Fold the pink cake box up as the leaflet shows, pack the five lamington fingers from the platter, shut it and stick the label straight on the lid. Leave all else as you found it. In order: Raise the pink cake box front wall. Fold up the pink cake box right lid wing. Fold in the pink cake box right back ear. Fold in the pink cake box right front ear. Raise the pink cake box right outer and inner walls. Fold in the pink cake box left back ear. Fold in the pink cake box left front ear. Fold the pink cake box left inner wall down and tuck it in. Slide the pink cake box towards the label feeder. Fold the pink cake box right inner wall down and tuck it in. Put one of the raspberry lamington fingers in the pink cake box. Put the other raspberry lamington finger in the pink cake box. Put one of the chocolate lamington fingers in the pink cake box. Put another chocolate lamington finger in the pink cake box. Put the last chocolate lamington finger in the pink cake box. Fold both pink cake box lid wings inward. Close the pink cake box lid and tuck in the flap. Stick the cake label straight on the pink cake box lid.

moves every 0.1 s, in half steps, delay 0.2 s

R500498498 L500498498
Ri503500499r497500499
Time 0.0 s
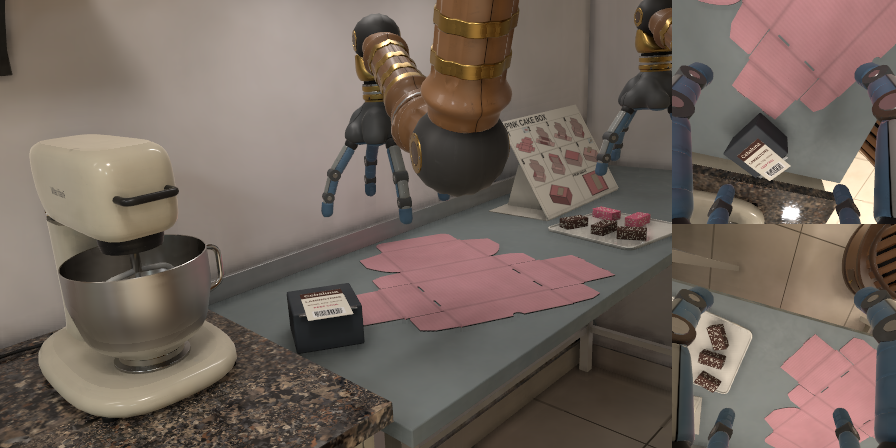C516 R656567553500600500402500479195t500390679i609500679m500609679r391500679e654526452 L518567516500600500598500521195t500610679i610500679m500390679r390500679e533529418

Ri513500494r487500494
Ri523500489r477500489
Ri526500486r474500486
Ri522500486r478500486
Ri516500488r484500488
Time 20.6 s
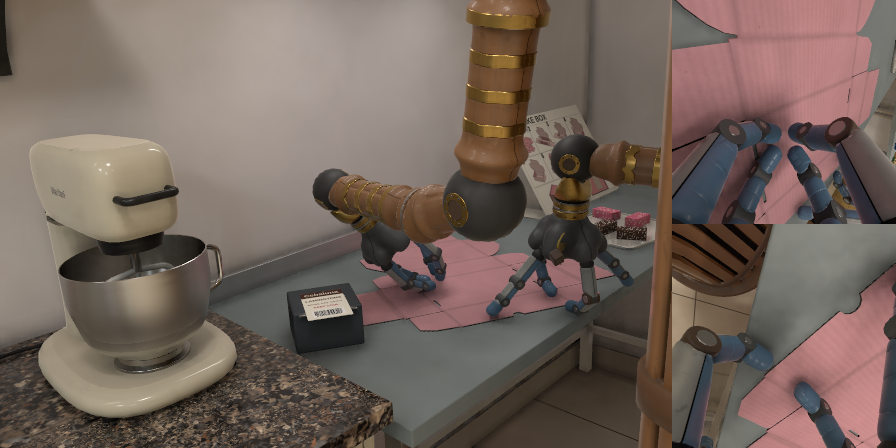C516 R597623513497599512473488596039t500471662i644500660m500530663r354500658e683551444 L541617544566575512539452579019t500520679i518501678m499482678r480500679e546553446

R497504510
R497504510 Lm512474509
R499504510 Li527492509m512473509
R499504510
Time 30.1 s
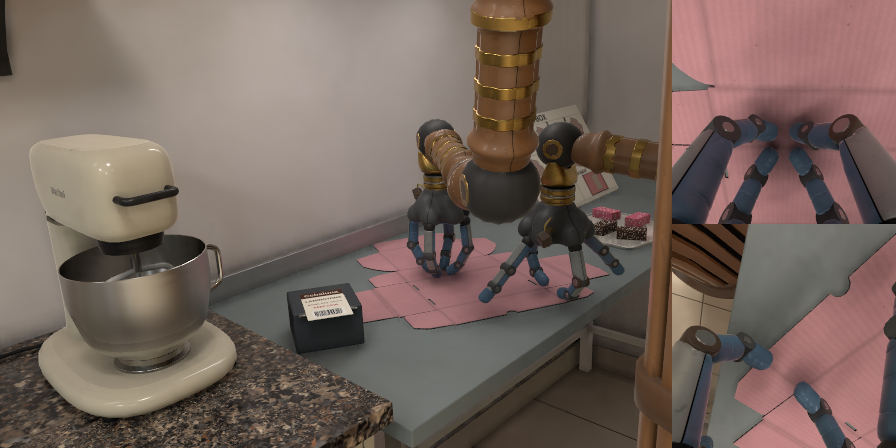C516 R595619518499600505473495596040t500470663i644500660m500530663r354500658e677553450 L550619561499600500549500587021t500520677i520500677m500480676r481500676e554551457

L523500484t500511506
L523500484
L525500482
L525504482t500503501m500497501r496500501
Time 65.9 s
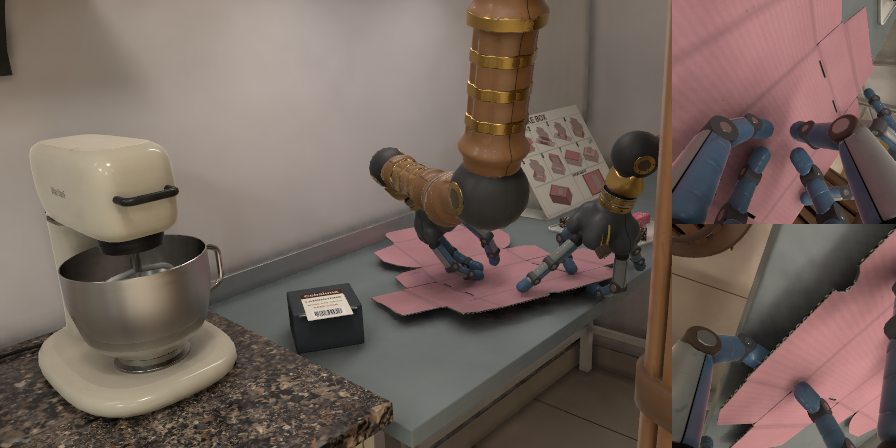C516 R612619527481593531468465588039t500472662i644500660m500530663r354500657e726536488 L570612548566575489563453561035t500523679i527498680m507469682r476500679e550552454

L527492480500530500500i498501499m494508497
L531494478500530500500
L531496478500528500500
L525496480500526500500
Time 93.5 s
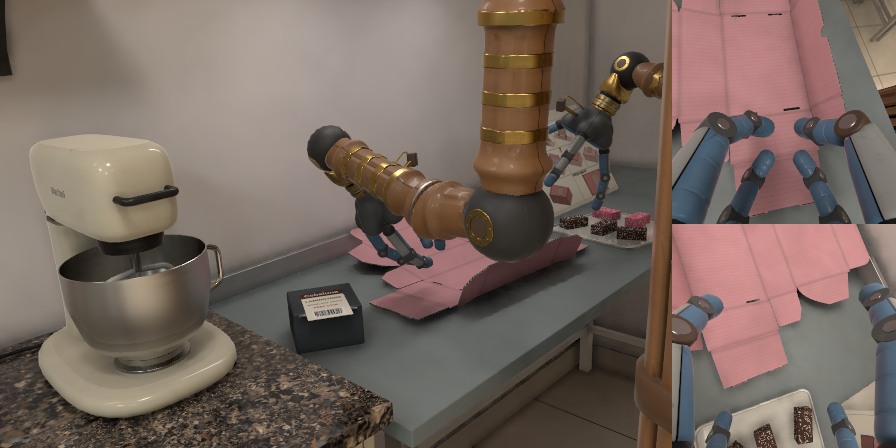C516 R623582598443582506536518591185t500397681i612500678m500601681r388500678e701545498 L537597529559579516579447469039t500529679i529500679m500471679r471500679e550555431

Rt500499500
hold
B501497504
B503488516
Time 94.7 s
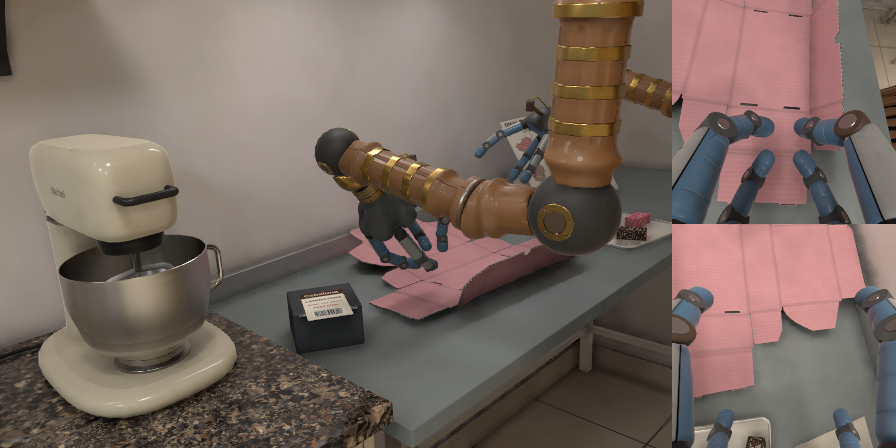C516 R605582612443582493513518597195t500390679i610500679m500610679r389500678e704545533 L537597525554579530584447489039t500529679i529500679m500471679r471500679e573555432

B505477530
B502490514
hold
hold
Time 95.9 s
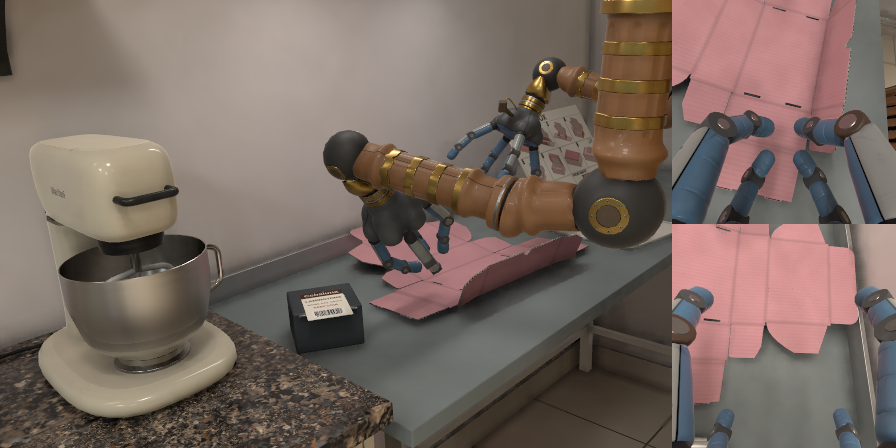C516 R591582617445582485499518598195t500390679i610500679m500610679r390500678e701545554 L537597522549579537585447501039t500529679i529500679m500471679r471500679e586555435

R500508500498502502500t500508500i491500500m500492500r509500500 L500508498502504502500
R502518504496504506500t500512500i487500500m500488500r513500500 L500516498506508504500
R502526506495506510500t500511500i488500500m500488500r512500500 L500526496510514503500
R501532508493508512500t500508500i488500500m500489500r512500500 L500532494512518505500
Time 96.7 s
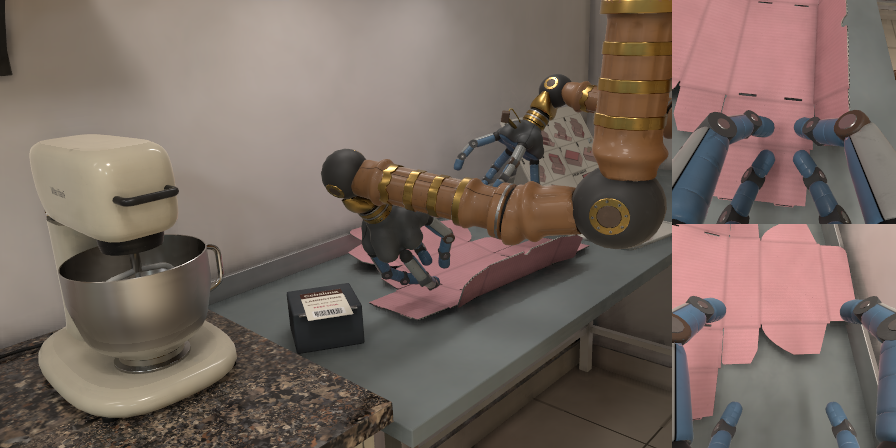C516 R591590619436575484503524597166t500406679i590500679m500592679r409500679e699548548 L537605521551577538586451484039t500529679i529500679m500471679r471500679e586555435

R489536511493508516500t500508499i488500500m500488500r513500500 L500522498504506504500
R477532510495504516500t500509499i488500500m500488500r512500500 L500526498
R468528508495502516500t500509500i488500500m500488500r512500500e504488532 L500524498
R464528504495502516500t500510500i488500500m500488500r512500500e511484539 L500520498
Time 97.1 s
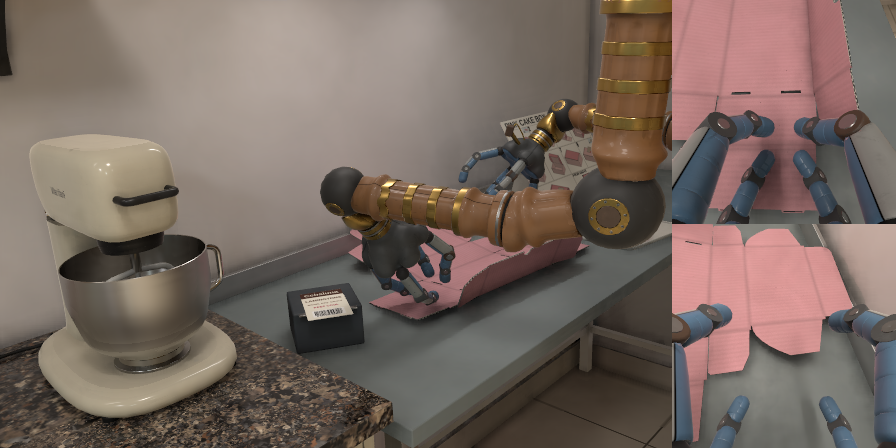C516 R589599622426565484507532595144t500414679i576500679m500578679r424500679e697549545 L537611520552576538585455474039t500529679i529500679m500471679r471500679e586555435

R474530504497502514500t500510500i488500500m500488500r512500500e508486534 L500516498
R486530499499502512500t500510500i488500500m500488500r512500500 L500514496
R496524496t500511500i488500500m500488500r512500500 L502512496
R498518496500500502500t500512500i488500500m500488500r512500500 L502514498m498497501
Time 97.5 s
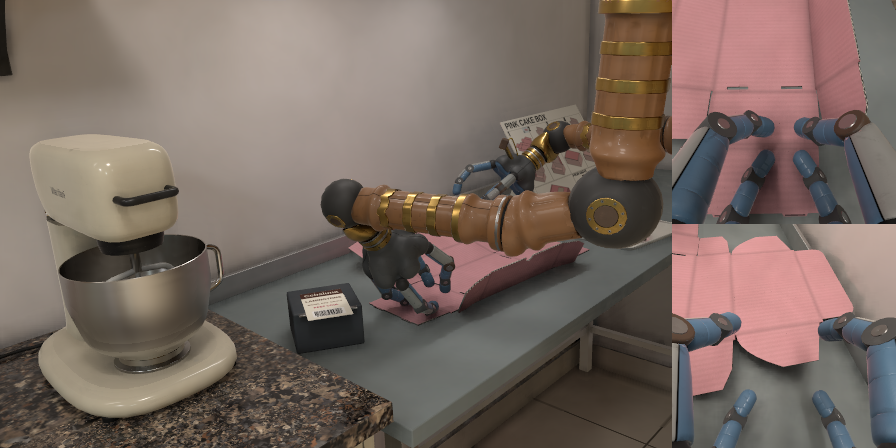C516 R582605624418555482504536593118t500426679i562500679m500564679r438500679e698546552 L536616520552577537585455474038t500529679i529500679m501472679r471501679e585555435

R500510498t500512500i488500500m500488500r512500500 Lm496496502r496496502
Rt500512500i488500500m500488500r512500500 Lm495494503r494495503
Rt500512500i495500500m500494500r505500500 Lm494493503r493494503
Rt500512500i495500500m500494500r505500500 Lm493492503r492493503
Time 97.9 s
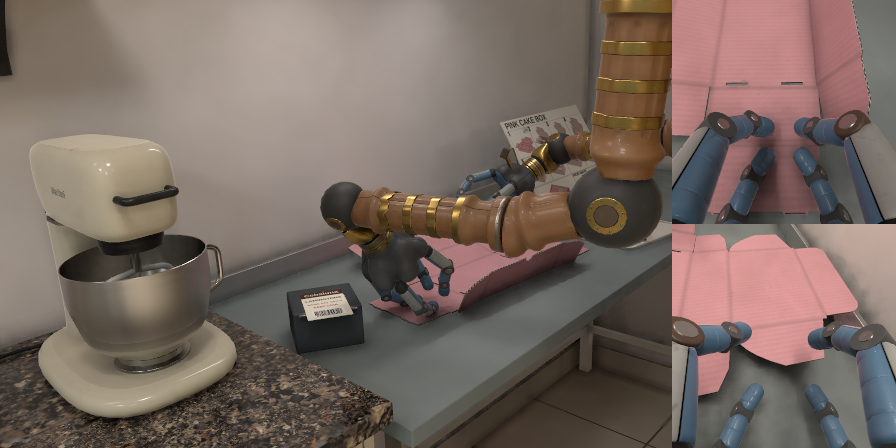C516 R581610624417552482503537593090t500440679i548500679m500550679r452500679e697546553 L536617520552577537586455474035t500529679i529500679m504475677r475504677e585555435

Rt500512500m500496500r502500500 Lm492491504r491492504
Rt500502499i494500498m500494498r506500498 Lm492490504r491491504
Rt500508497i484500494m500483494r516500494 Lm492489504r490490504
R498498498t500503500i501500500m500499500r500500501 Lm491488504r490490504
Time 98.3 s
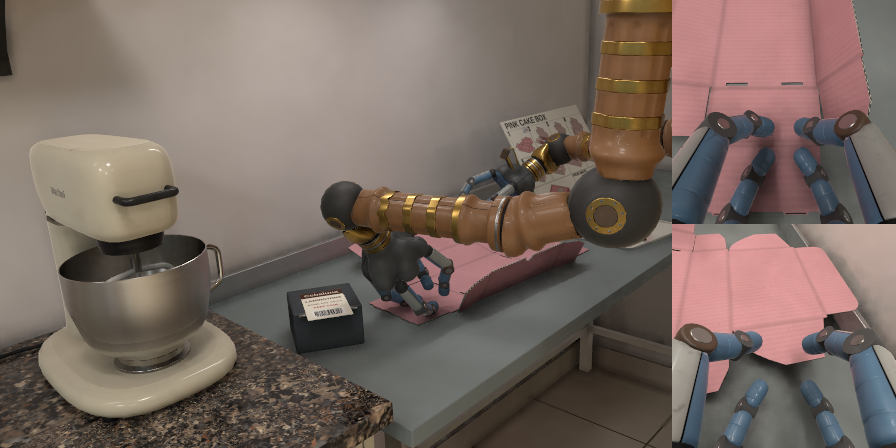C516 R581610624417552482503537593067t500455679i541500679m500542679r459500679e697546553 L536617520552577537586455474035t500529679i529500679m503475677r474504677e585555435

R488502495t500508499i493500498m500493498r506500498e505494516 Lm491488504r489489505
R475508490t500497502i508500503m500508503r491500503e508490524 Lm490487505r489489505
R465506486t500499501 Lr488488505
R459500483i507500502 Lm490487505
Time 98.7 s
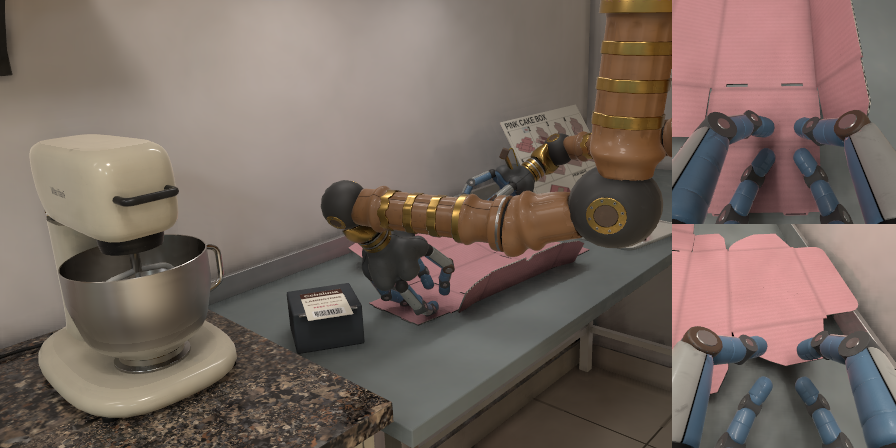C516 R580610624417552482503537593053t500461678i534500677m500534677r466500677e697546554 L536616520552577537586455474036t500529679i529500679m502474677r473503677e585555435

R465484484504496502500r497500501 Lm490486505r488488505
R477468485510490505500 Lr487487505
R495460484514484507500 Lm489485505
R509462481519482509500
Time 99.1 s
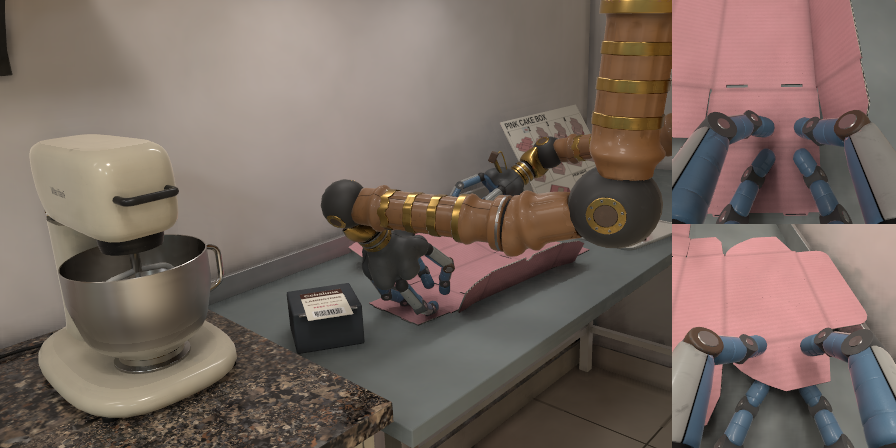C516 R573610621417552481501536593059t500460679i539500678m500539679r460500679e696545557 L536616520552577537585455473037t500529679i529500679m502473678r473502678e585555435

R515464481519480511500 Lm489484505r486486505
R513466479519478511500 Lm489484505
R513468479519478509500
R513470477519478509500 Lm488484505r485486504
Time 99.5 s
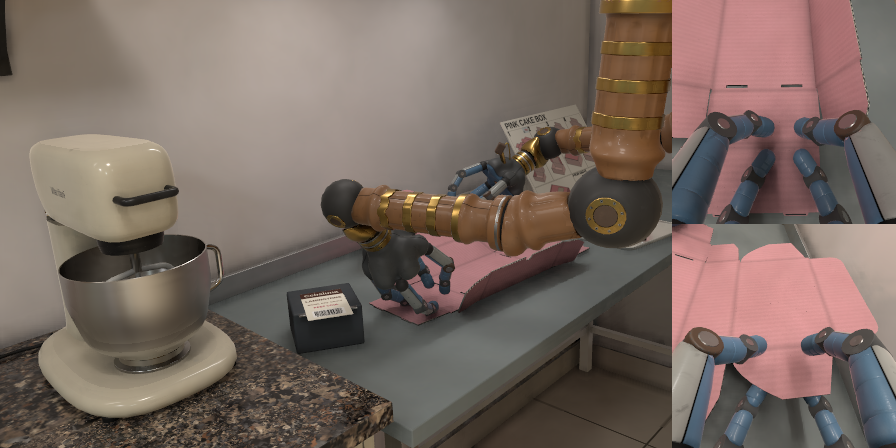C516 R573602617416549477487523596060t500460679i540500679m500539679r460500679e698545555 L536616520552577537585455473037t500529679i529500679m501472678r472502678e585555435

R510472475519478509500 Lm488483505
R512476475519478509500 Lr485485504
R512478473519478509500
R514480475519480509500 Lm488482505r485485505
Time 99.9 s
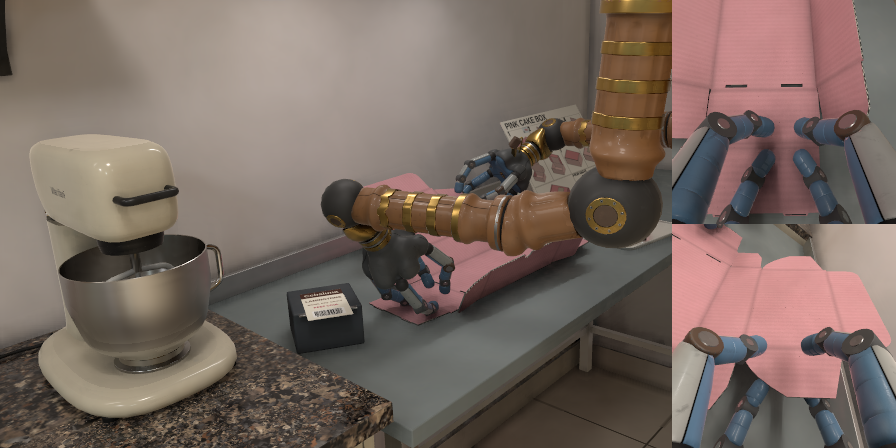C516 R576596613417548471471507595061t500460679i540500679m500541679r460500679e701545555 L536616520552577537585455473038t500529679i529500679m501472678r472501678e585555435

R514482475519480509500
R514484473519478509500m501498499
R516486473519478511500m501497499 Lm488482505r484485505
R516488473521480511500
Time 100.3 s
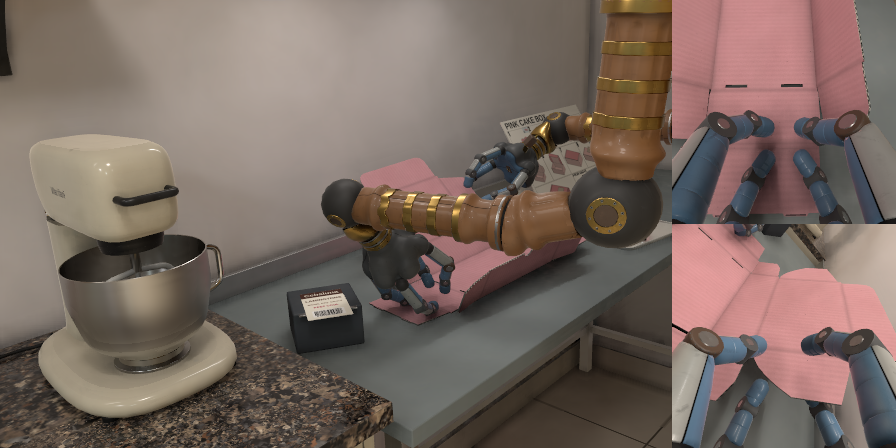C516 R580591608419547465457491590062t500460679i540500679m499541679r460500679e704545553 L536616520552577537585455473038t500529679i529500679m500472678r471501679e585555435

R516490471521482511500 Lm488481505r484484504
R518488473521482511500m501496499
R518490473519480511500
R518490471519480509500m502495499
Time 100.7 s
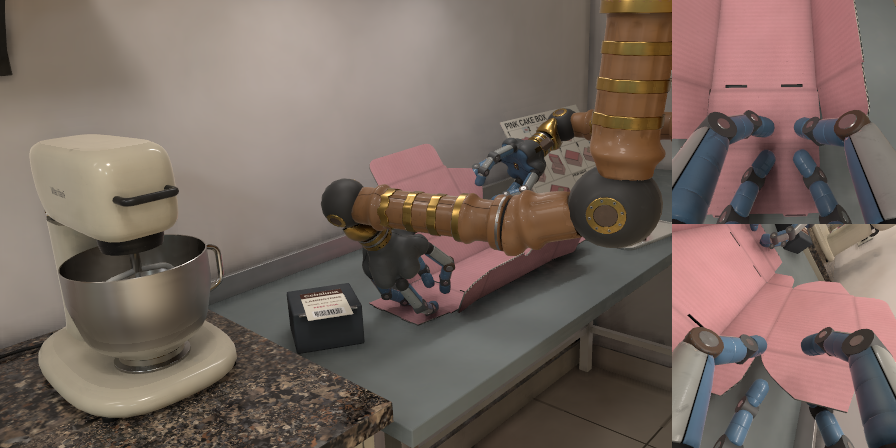C516 R584589602420546461446473579062t500460679i540500679m499542679r460500679e707545550 L536616520552577537585455473038t500529679i529500679m500472678r471501679e585555435

R518492471521480509500 Lr483484505
R518494471521480511500
R516498471521480511500 Lm489481506
R516498473521480511500
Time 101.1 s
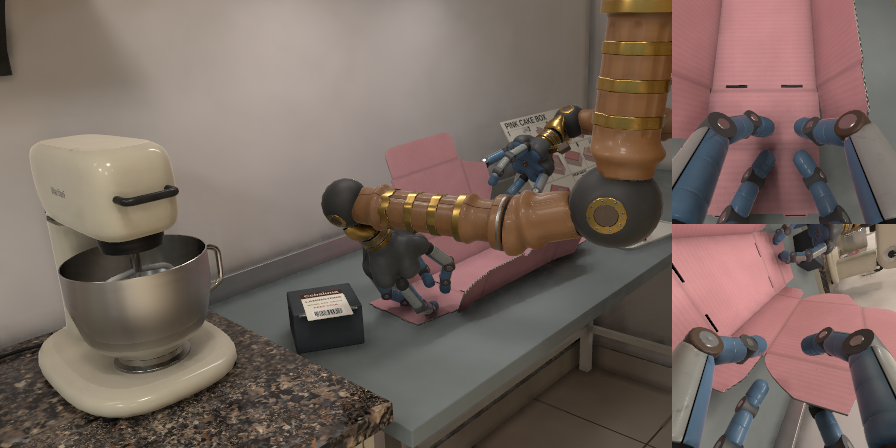C516 R588587596422546457438457566060t500460679i540500679m499540679r460500679e710545548 L537616520552577537585455473039t500529679i529500679m500471678r471500679e585555435

R518502471519480511500
R520504471519480513500m503498499 Lm489480506
R520504471521482513500
R520506471521482513500
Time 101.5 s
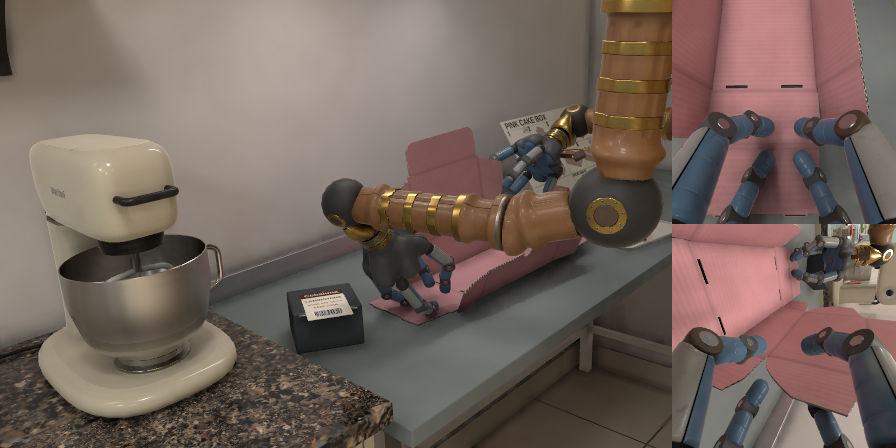C516 R593587591425547454434442548059t500460679i540500679m499538679r460500679e714545545 L537616520552577537585455473039t500529679i529500679m500471679r471500679e585555435

R520508471519480513500m502500500
R520510473519480513500 Lm489480505
R518510475519482511500m502501500 Lr483484504
R518510475521482513500
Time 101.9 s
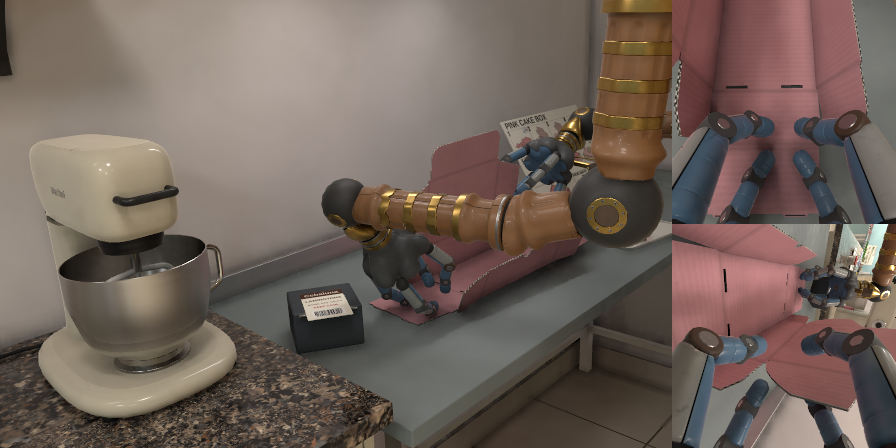C516 R598588585426546451436429529058t500460679i540500679m500537678r460500679e717545541 L537616520552577537585455473039t500529679i529500679m500471679r471500679e585555435

R518512475521482513500
R519514477519482513500m502501501
R517516479519482515500m502501501 Lr482484505
R517520479519482515500 Lm489480506
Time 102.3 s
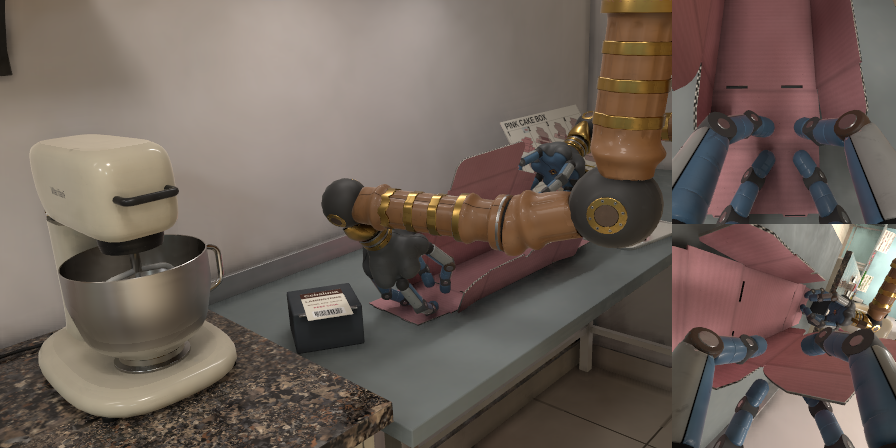C516 R602591580428547448441420509059t500460679i540500679m500539678r460500679e721544539 L537616520552577537585455474039t500529679i529500679m500471679r471500679e585555435

R515522479519482515500
R515522479519482513500m501500500 Lm489479506
R515522483519484513500
R513522485517486511500 Lr482485505
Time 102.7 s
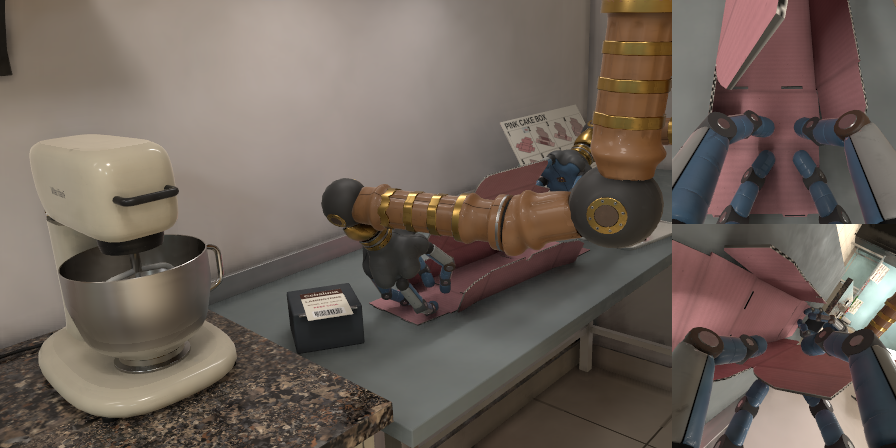C516 R606596575430546446451413490061t500460679i540500679m501540679r460500679e723543537 L537616520552577537585455473039t500529679i529500679m500471679r471500679e585555435

R509518487513488509500m501498499
R505514492508490507500
Rm500498499
R500502498m500498499
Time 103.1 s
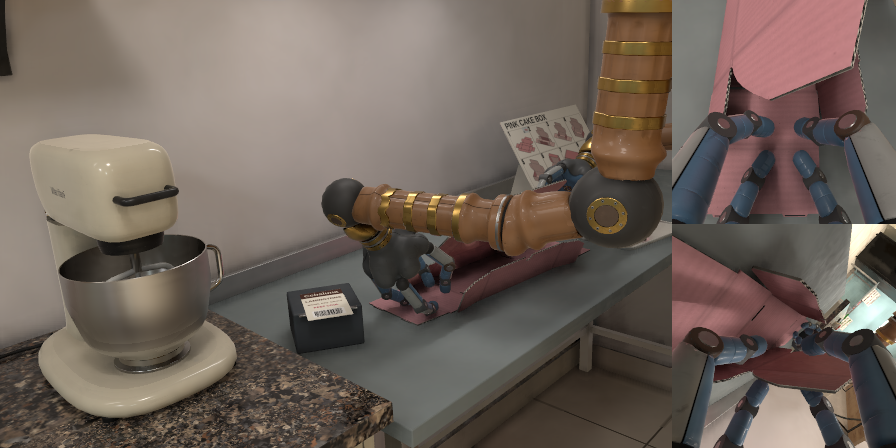C516 R609600572432547444461412474062t500460679i540500679m501541680r460500679e724543536 L537616520552577537585455473039t500529679i529500679m500471679r471500679e585555435

R500500498502500498500m500498499 Lm490479506
hold
Rm500498499
hold
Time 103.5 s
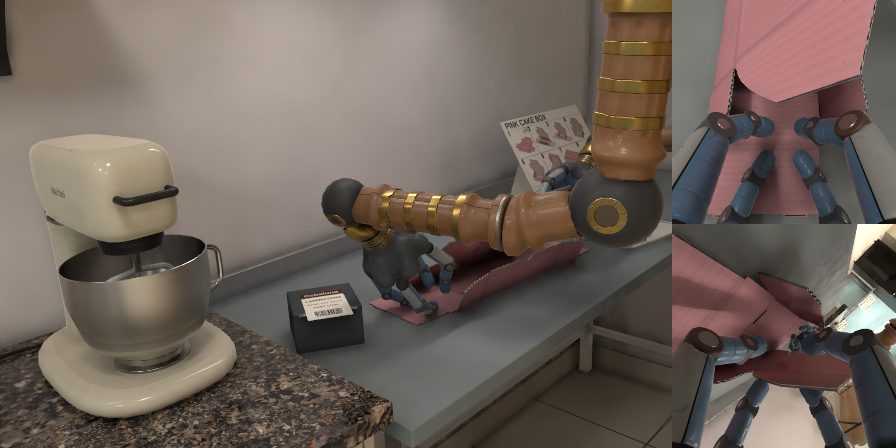C516 R610601572432547443463412472061t500460679i540500679m500540679r460500679e724543536 L537616520552577537585455473039t500529679i529500679m500471679r471500679e585555435

Lr481485505
Rm500498500
R496500496
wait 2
Lr481486505
Rm501499500
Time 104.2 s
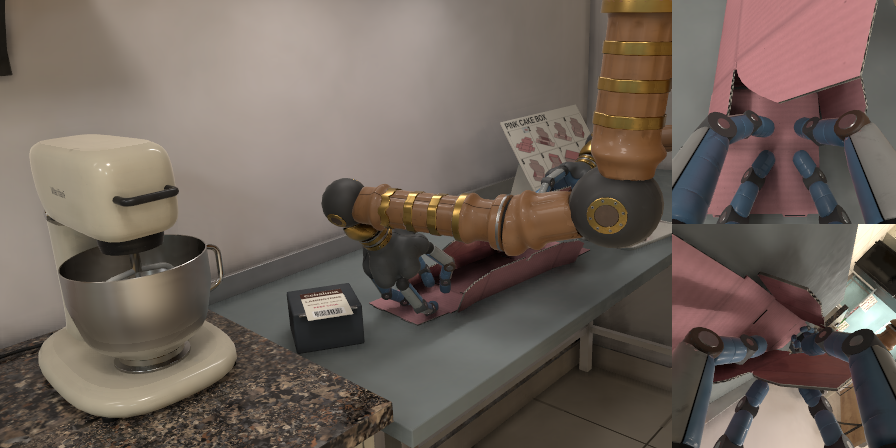C516 R610601572432547443463412472059t500460679i540500679m500539679r460500679e724543536 L537616520552577537585455474039t500529679i529500679m500471679r471500679e585555435

R498496500498502498500
R494492502496504496500
R490486505492508493500e502498506 Lm491478506
R488480507487512491500
R487476509485514487500m501500500
R485476511483516485500
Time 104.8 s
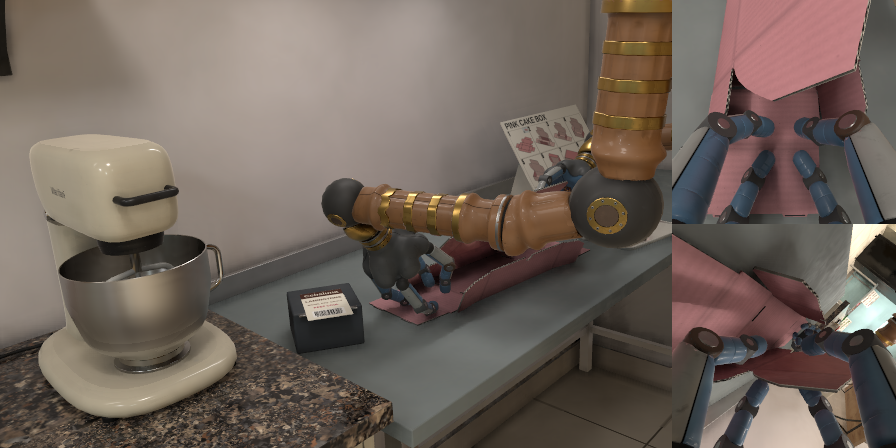C516 R609600573432547444459412476059t500460679i540500679m500539679r460500679e724543537 L537616520552577537585455473039t500529679i529500679m500471679r471500679e585555435

R483478513481518485500
R483478515481518487500m500501500
R481480517481518487500
R479484515481516485500 Lr480486505
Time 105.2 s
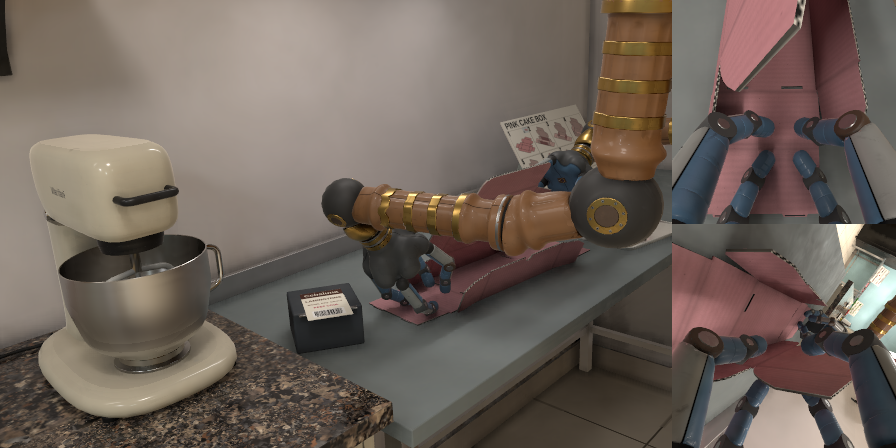C516 R606595576430547446448415494059t500460679i540500679m500539679r460500679e723543538 L537616520552577537585455474039t500529679i529500679m500471679r471500679e585555435

R479486517481516485500
R479486519481518487500e489500509
R479486519481518487500
R479488521481518487500
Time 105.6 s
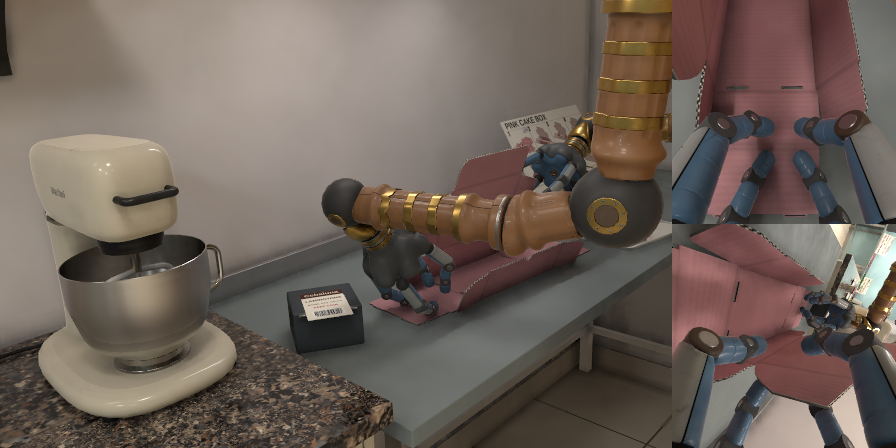C516 R602591580429547448439422513060t500460679i540500679m500540679r460500679e720544539 L537616520552577537585455474039t500529679i529500679m500471679r471500679e585555435

R479490521481518487500r501500500
R477490523481518487500
R477490523481518489500
R477492523481518489500
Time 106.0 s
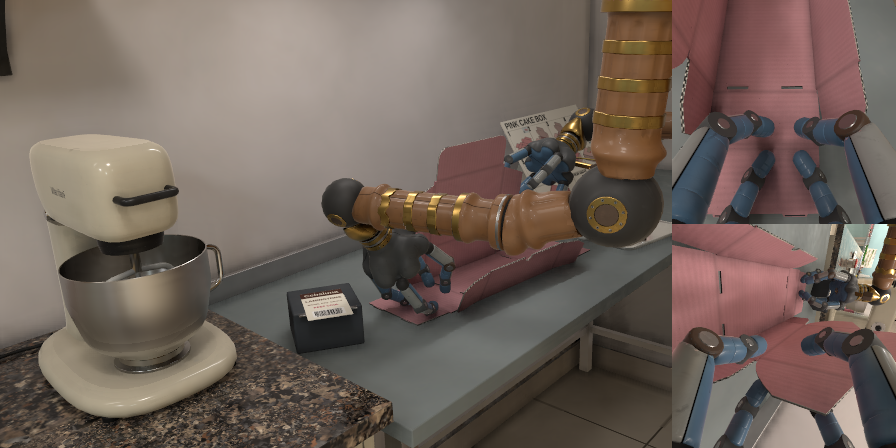C516 R597588585426547451435432533060t500460679i540500679m500540679r460500679e716545541 L537616520552577537585455474039t500529679i529500679m500471679r471500679e585555435

R478494525483518487500 Lm492477506
R476496526483518485500 Lr480487505
R478498525481516485500
R477502523481516485500
